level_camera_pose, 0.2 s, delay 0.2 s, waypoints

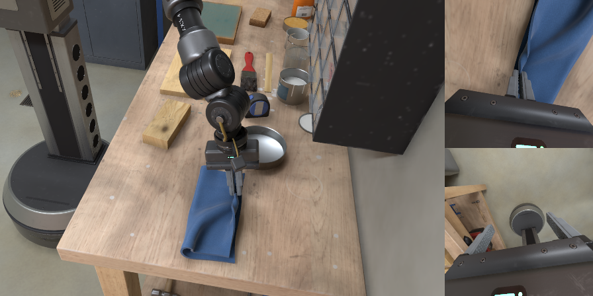R -670 500 649, 0 100 0, -99 0 14, 110. L 79 673 553, 16 97 -18, -98 17 7, 5. Camera 1582, 5 70 71, 100 -7 0
R333625412500600500401500514110 L520668388516597482402517507005

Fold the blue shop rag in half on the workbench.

R332625412 L518668389516597483402517507022
